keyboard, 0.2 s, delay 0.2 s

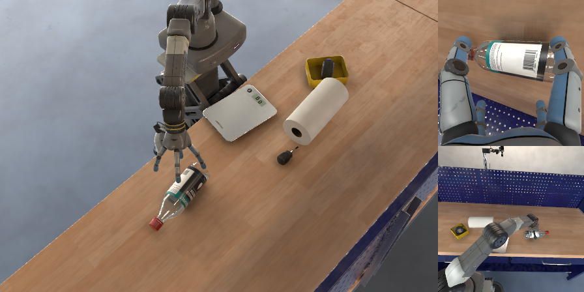R -187 1296 778, 1 87 -49, 100 1 4, 126, tips 0 -73 123, 73 0 123, 0 73 123, -73 0 123. Camera 1411, -4 84 55, 100 5 0

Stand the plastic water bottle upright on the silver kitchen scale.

> f20 s10
